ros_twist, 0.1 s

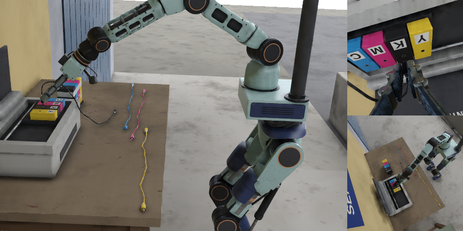R 814 198 178, 67 0 -74, 0 100 0, 11. Base. Camera 370 1741 737, 0 -93 -37, -100 -1 4

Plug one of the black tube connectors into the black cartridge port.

twist: {linear: {x: -0.005, y: 0.006, z: -0.010}, angular: {x: 0.00, y: 0.00, z: 0.00}}
gripper: {position: 0.000}
cmd_vel: {linear: {x: 0.000, y: 0.000}, angular: {z: 0.00}}
